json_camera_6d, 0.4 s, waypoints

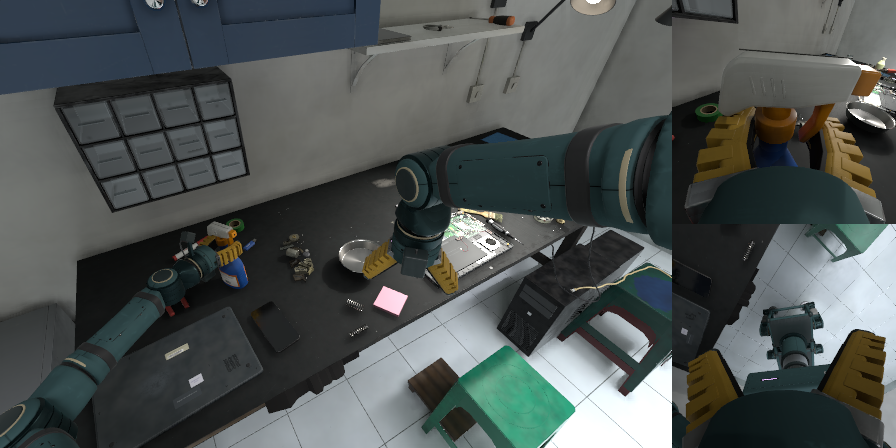R 118 93 535, 0 77 64, 97 16 -19, 87. L -301 53 907, 49 -49 72, 87 32 -38, 47. Camera 1537, 0 -77 -64
{"right": {"position": [0.118, 0.093, 0.535], "rotation": [0.249, -0.616, 0.747, 0.969, 0.158, -0.192], "gripper": 0.087}, "left": {"position": [-0.301, 0.053, 0.907], "rotation": [0.047, -0.815, -0.578, 0.871, 0.317, -0.376], "gripper": 0.047}}

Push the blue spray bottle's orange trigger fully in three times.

{"right": {"position": [0.118, 0.093, 0.535], "rotation": [0.249, -0.617, 0.747, 0.969, 0.159, -0.192], "gripper": 0.087}, "left": {"position": [-0.302, 0.051, 0.909], "rotation": [0.025, -0.819, -0.573, 0.957, 0.186, -0.224], "gripper": 0.030}}
